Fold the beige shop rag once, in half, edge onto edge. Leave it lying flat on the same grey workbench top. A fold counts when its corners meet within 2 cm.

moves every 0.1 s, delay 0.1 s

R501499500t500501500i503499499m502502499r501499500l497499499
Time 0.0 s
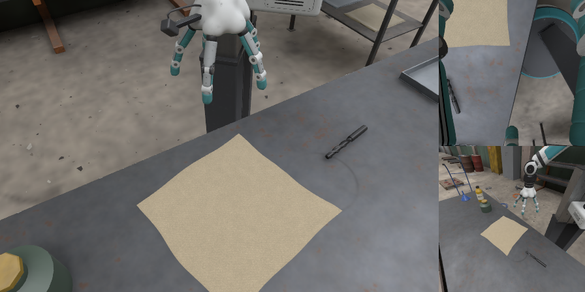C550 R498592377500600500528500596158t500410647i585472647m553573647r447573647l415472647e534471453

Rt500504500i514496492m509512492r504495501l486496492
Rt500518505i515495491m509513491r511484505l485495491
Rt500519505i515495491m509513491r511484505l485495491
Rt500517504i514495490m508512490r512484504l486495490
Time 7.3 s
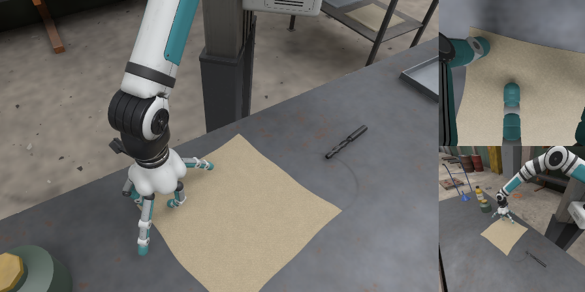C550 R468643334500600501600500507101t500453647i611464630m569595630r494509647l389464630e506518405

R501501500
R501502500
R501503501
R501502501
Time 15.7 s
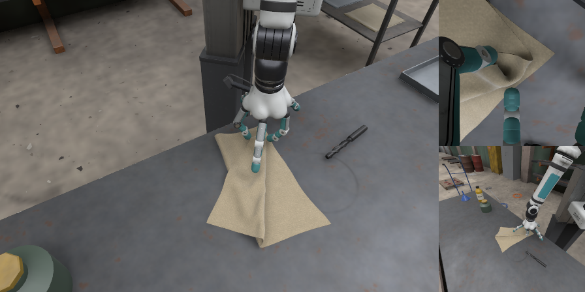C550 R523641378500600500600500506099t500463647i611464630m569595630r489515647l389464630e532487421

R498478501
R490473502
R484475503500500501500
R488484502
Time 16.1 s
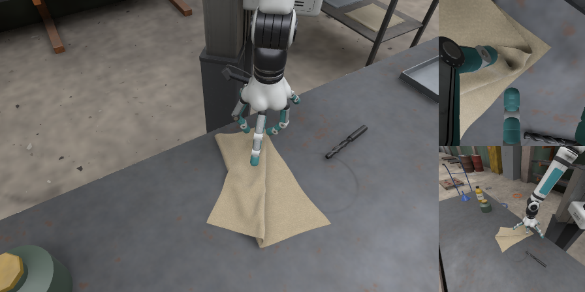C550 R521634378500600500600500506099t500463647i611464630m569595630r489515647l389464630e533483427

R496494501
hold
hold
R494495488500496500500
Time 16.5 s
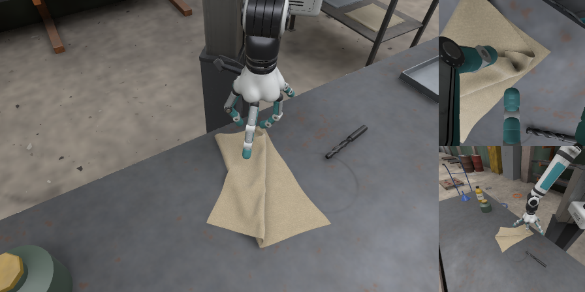C550 R518630378499600500600501506099t500463647i611464630m569595630r489515647l389464630e532481430

R487489474500493500500
R481486462500490500500
R478486456500488500500
R476488453500488500500
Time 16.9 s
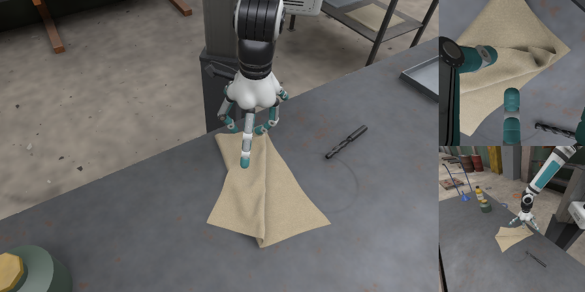C550 R513626368500600500599500516099t500463647i611464630m569595630r489515647l389464630e531483428

R476491452500488500500
R476495452500487500500
R476499452500487500500
R476503452499487500500
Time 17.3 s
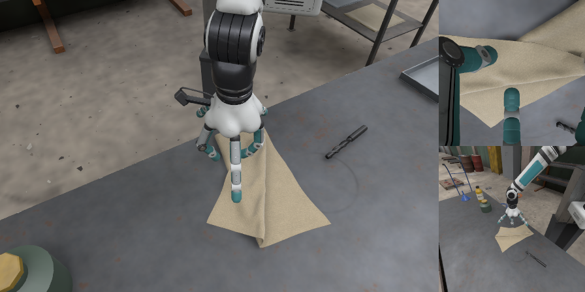C550 R503622347500600501594500534099t500463647i611464630m569595630r489515647l389464630e526491418

R476505453499488500500
R479505459499490500500
R484505468499492500500
R491503483499495501500
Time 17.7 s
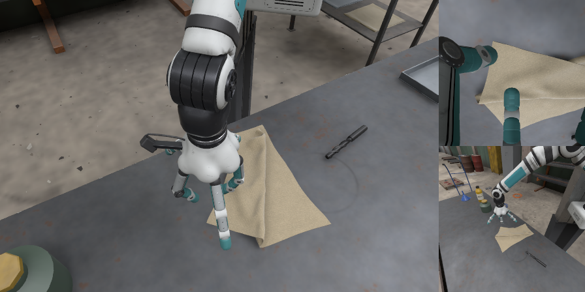C550 R491625325501600501586499552099t500463647i611464630m569595630r489515647l389464630e519509405

hold
R501498501
hold
R501499500
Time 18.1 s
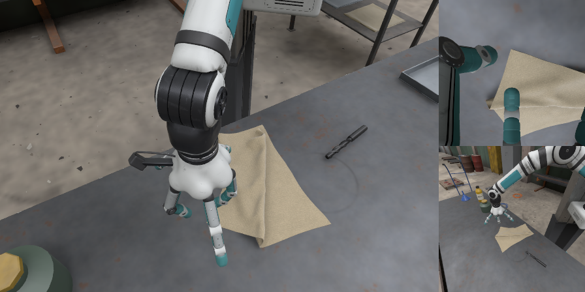C550 R490625322500600501584500554099t500463647i611464630m569595630r489515647l389464630e519510404

hold
Rt500490500r505493499
hold
Rr504495500
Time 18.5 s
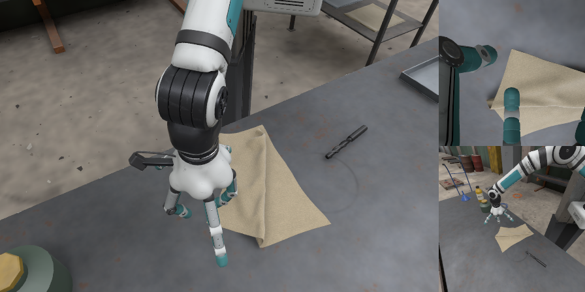C550 R490625322500600500584500554100t500461647i611464630m569595630r490513647l389464630e519510404

hold
hold
hold
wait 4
R515509511500499500500
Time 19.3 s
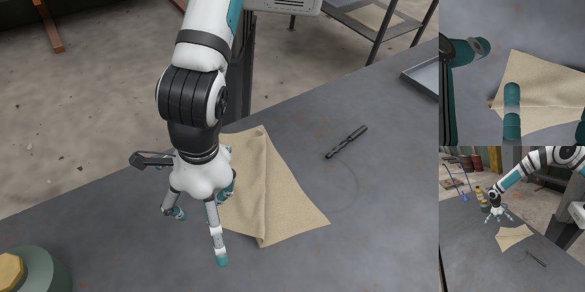C550 R490625322500600500584500554100t500453647i611464630m569595630r494508647l389464630e519510404

R528520520500498500500
R528527520500497500500
R520529514
R510529508500499500500
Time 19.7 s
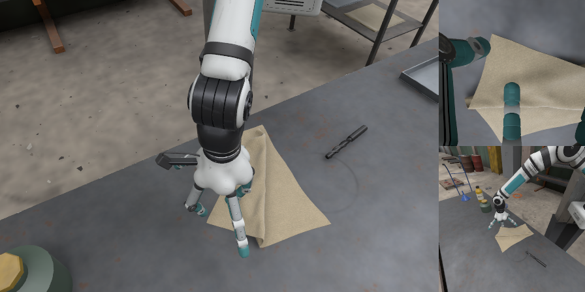C550 R499634329500600500582500557100t500453647i611464630m569595630r494508647l389464630e522507405

R503523503
R501513501
hold
hold
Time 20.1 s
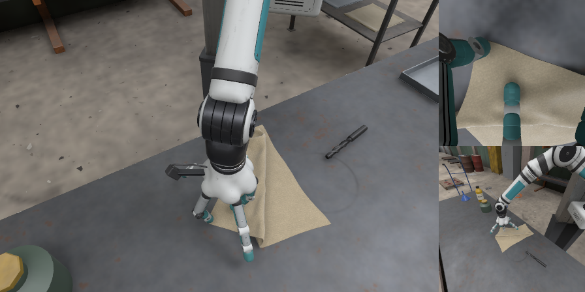C550 R501643330500600501582500557100t500453647i611464630m569595630r494508647l389464630e522511402

hold
R500500501
R500502501
R500503501
R501503500
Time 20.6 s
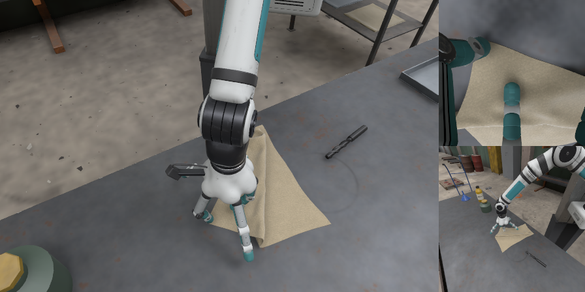C550 R501643330500600500582500557100t500453647i611464630m569595630r494508647l389464630e522512402

R501503500
R501502501
hold
hold
hold
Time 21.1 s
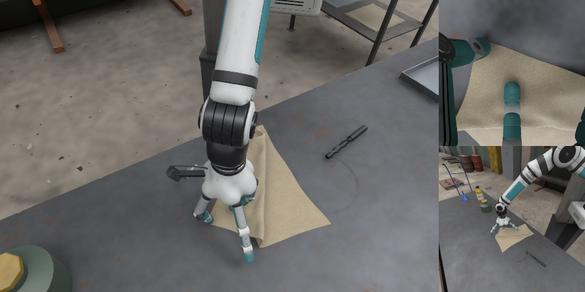C550 R501644330500600500582500557099t500454646i611464630m569595630r495507646l389464630e522512402

R501502501500500499500
hold
hold
Rt500510500r501498499
Rt500510505
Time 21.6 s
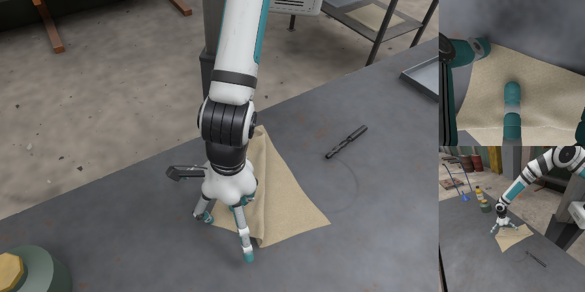C550 R501644330500600500582500557099t500454646i611464630m569595630r496507646l389464630e522512402

Rt500512504r501498500
Rt500513502
Rt500515500
R502505504t500515500
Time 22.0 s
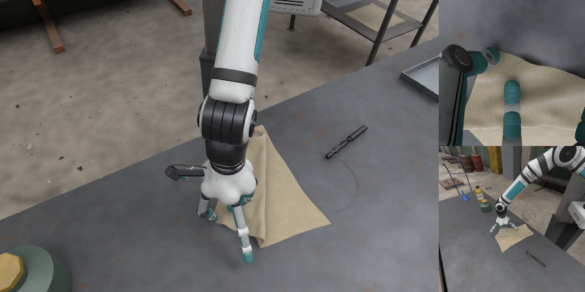C550 R500643329499600499582501557087t500470650i611464630m569595630r497505646l389464630e522512402

Rt500515499
Rt500515498
Rt500516496
Rt500519492
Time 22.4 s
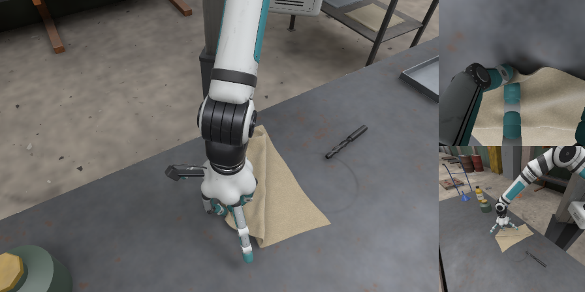C550 R500643329500600499582501557073t500490648i611464630m569595630r497506646l389464630e522512402

Rt500525484
R502503502t500523482
R501499501500500500500t500510491
Rt500504495
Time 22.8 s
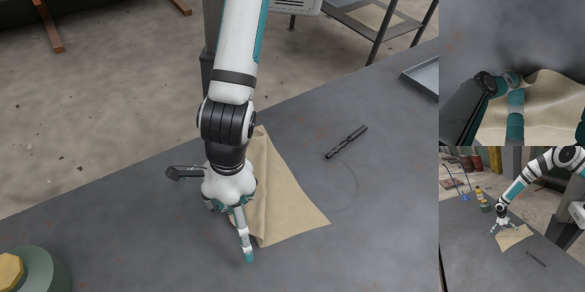C550 R501644329500600500582500557072t500498645i611464630m569595630r498512647l389464630e522512402

R501499502t500501498
R503493502t500501499
R504484500
R507474498
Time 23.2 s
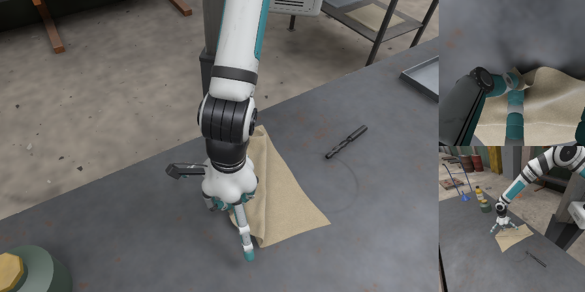C550 R501642330500600500582500557072t500497643i611464630m569595630r497512648l389464630e522511402

R511468496501500500500
R515466495501506500500
R518465494500513500500
R522468494500516500500
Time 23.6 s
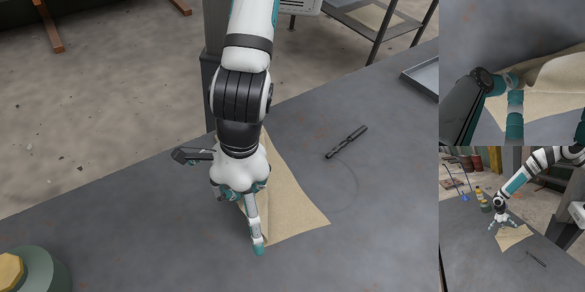C550 R506628328500600500585500552072t500497643i611464630m569595630r497512648l389464630e526505406

R525474494500516499500
R529486495500517499500
R531497496500517500500
R531505497501514500500
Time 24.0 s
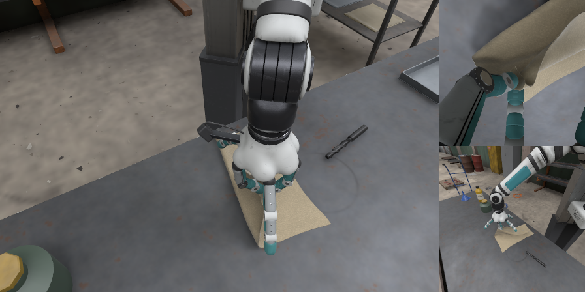C550 R519620325500600500597500526072t500497643i611464630m569595630r497512648l389464630e533500408

R526507498501511500500
R516505499500507500500
hold
hold
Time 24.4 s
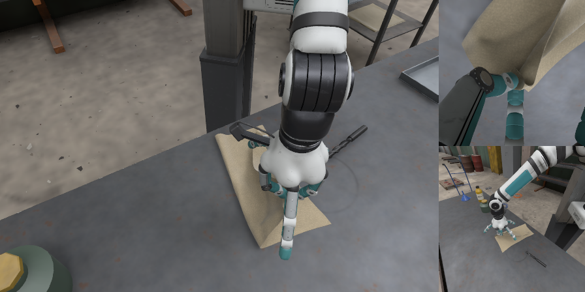C550 R527622324500600501599500515072t500497643i611464630m569595630r497512648l389464630e536501407

hold
hold
R510505500500505500500
R520512499500511500500
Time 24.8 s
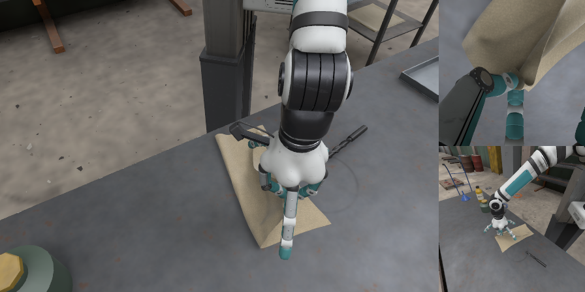C550 R527622324500600500599500514072t500497643i611464630m569595630r497512648l389464630e536501407

R525519499500515500500
R526523499499518500500
R522526501499518500500
R516526502500516500500
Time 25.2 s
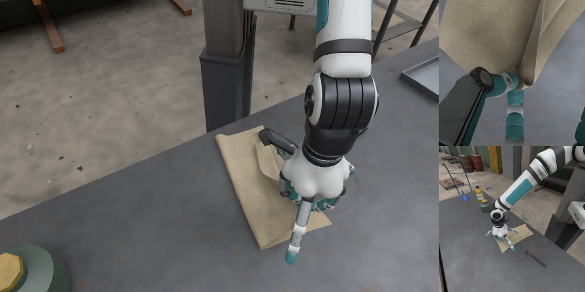C550 R537631323500600500600500490072t500497643i611464630m569595630r497512648l389464630e540504404

R510524502500513500500
R507519502499510500500
R504511502499506500500
hold
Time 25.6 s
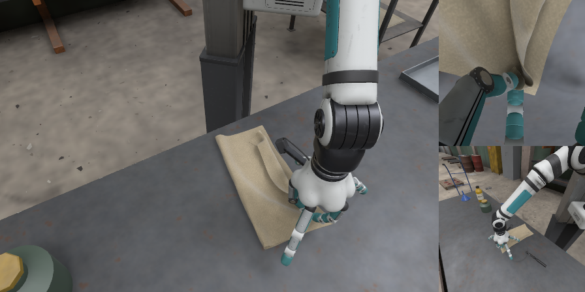C550 R541641324500600500596500473072t500497643i611464630m569595630r497512648l389464630e543510400

hold
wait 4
R499498501
hold
hold
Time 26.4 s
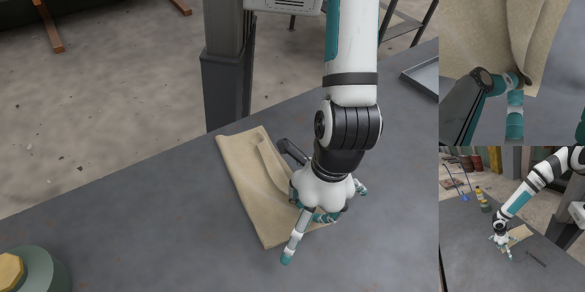C550 R541641324500600500596500472072t500497643i611464630m569595630r497512648l389464630e543510400

hold
R505500502
R509501502
R507500502
R503499501
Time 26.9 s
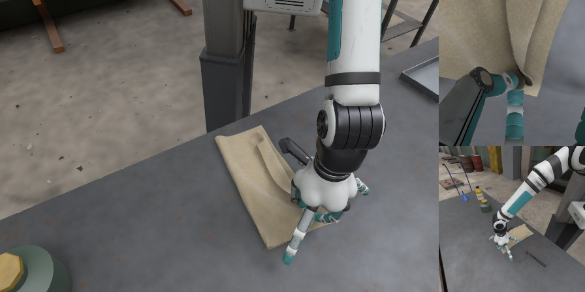C550 R543641324500600500596500472072t500497643i611464630m569595630r497512648l389464630e544510400

hold
R500499501
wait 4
Rt500495503r496499499
Rt500489500r492504501
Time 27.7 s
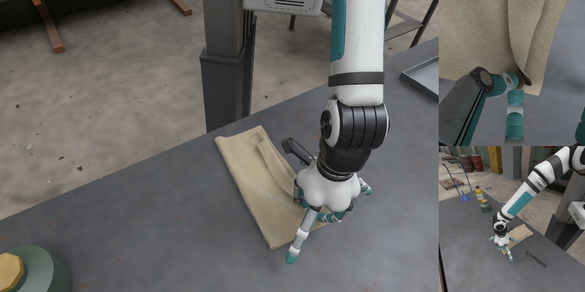C550 R544641324500600500596500472073t500497644i611464630m569595630r497512648l389464630e544510400

Rt500489500
Rt500489499r494506500
Rt500485501r495506500
Rt500483502r495506500
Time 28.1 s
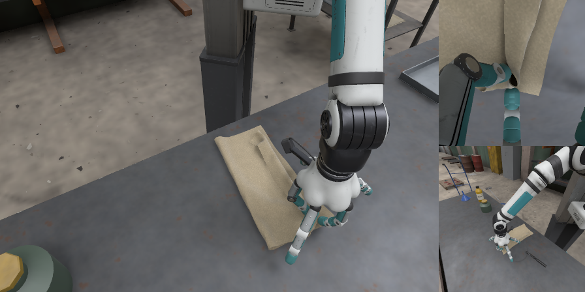C550 R544641324500600500596500472087t500483644i611464630m569595630r489516648l389464630e544510400

Rt500481502r498503498
Rr499501498
Rr500500499
hold
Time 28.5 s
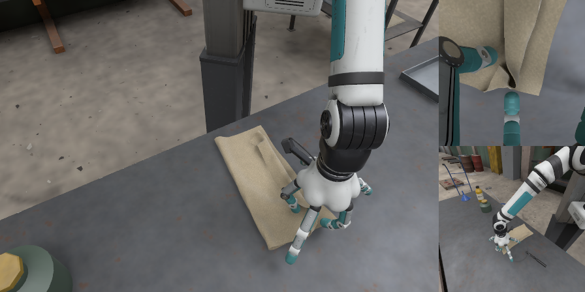C550 R544641324500600500596500472103t500463646i611464630m569595630r486519646l389464630e544510400

hold
R500491501
R500483501500502499500
R500482501500516499500
R500486502501531500500
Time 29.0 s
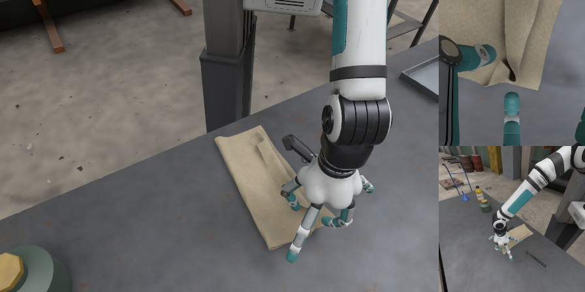C550 R544637324501600500595499468104t500462646i611464630m569595630r486520647l389464630e544507402

R500489502501542500500
R500492502500548500500
R499493502500551500500
R500493502500552500500
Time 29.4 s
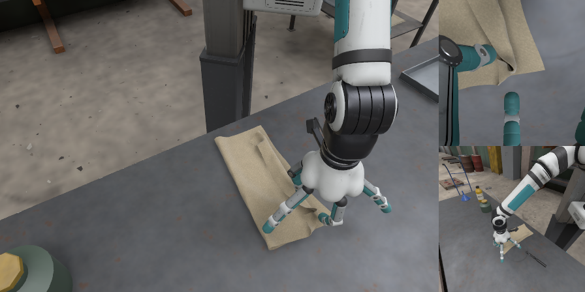C550 R544633324501600500564500423104t500462646i611464630m569595630r486520647l389464630e544505403

R500493503500552500500
R500493503500550500500
R499494502500543500500
R500495502500535500500
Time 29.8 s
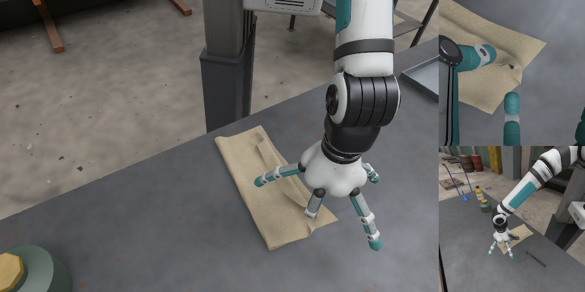C550 R544631325500600500492500400104t500462646i611464630m569595630r486520647l389464630e544503404

R500497501500520500500
R500498501
R500499501500501500500
hold
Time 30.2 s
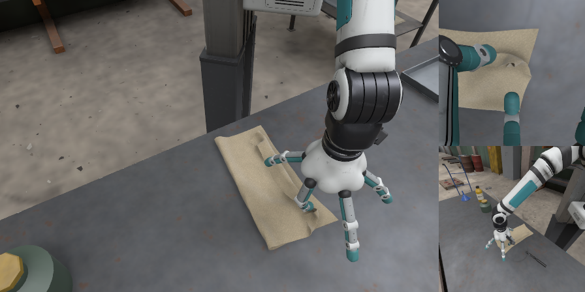C550 R544630325500600500461500408104t500462646i611464630m569595630r486520647l389464630e544503405

hold
Rt500510500r505493500
hold
Rr505493500
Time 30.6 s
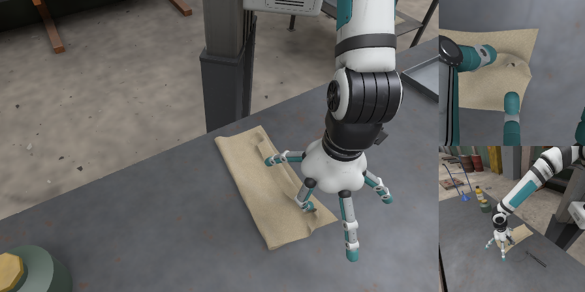C550 R544630325500600500460500408102t500464646i611464630m569595630r486519647l389464630e544503405

hold
hold
hold
hold
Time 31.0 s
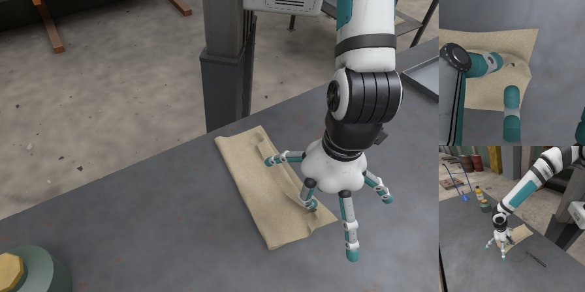C550 R544630325500600500460500408091t500472646i611464630m569595630r491512647l389464630e544503405

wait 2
R500502501500504500500
R500505501500509500500
R500507500500512500500
R500507499500514500500
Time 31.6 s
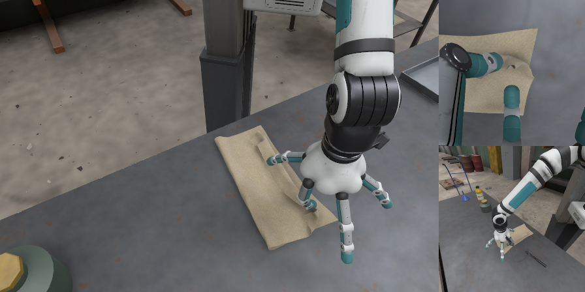C550 R544631325500600500452500412091t500472646i611464630m569595630r491512647l389464630e544503404

R500508500500515500500
R501509501499515500500
R501511501499511500500
R500513500500507500500
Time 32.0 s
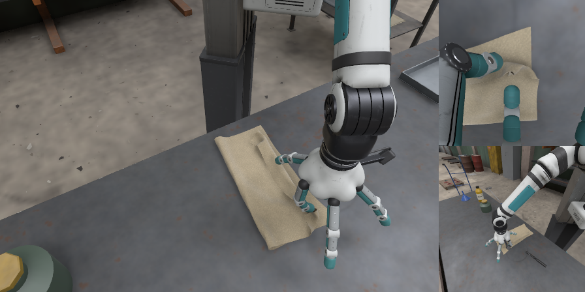C550 R544636325500600500435500424091t500472646i611464630m569595630r491512647l389464630e544506402

R500513500
R500511501
R500506502
hold
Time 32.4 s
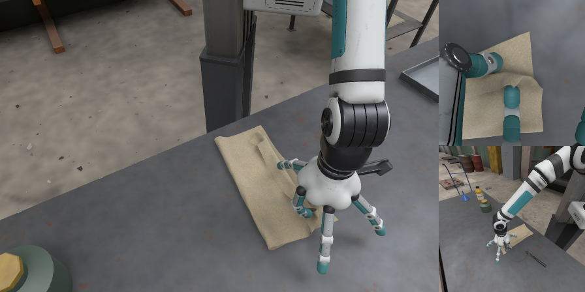C550 R544641325500600500432500427091t500472646i611464630m569595630r491512647l389464630e544509400

hold
hold
Rt500512502r506492497
Rt500512501
Rt500514500
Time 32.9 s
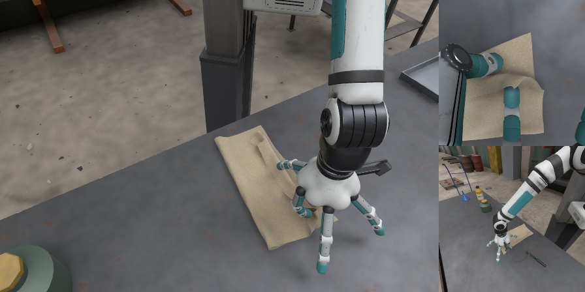C550 R544641325500600500432500427088t500474647i611464630m569595630r493510647l389464630e544509400

Rt500518495
Rt500515495
hold
hold
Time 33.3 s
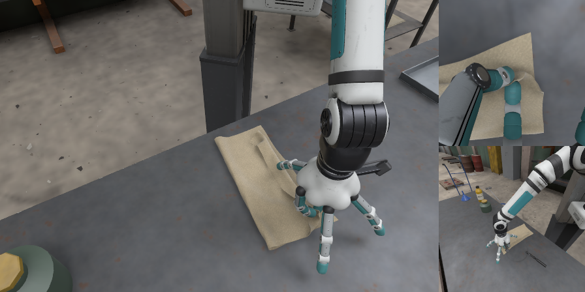C550 R544641325500600500432500427073t500491646i611464630m569595630r497507645l389464630e544509400

Rt500507496
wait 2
R500497501
R500495501
R500493501500496500500
R499492501500491500500
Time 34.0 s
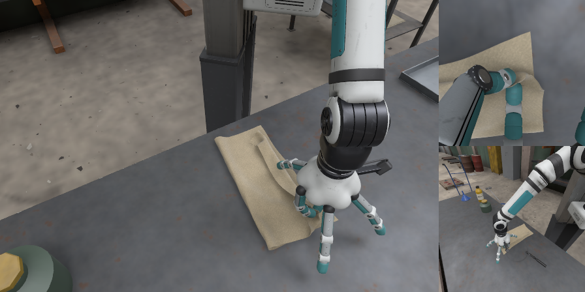C550 R544640325500600500432500427073t500493646i611464630m569595630r497508646l389464630e544509400

R498490501500486500500
R497489502500483500500
R496489503500482500500
R496490503500482500500
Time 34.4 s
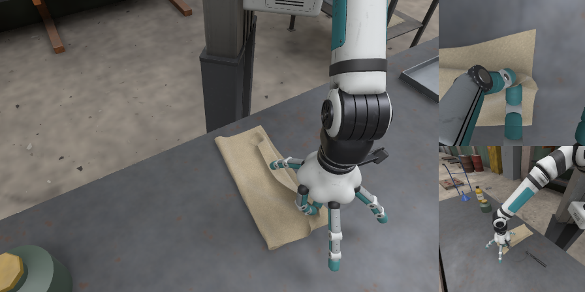C550 R543637325500600500447500415073t500493646i611464630m569595630r497508646l389464630e544507402

R496490503500482500500
R496489503500482500500
R496489503500482500500
R497490503500482500500
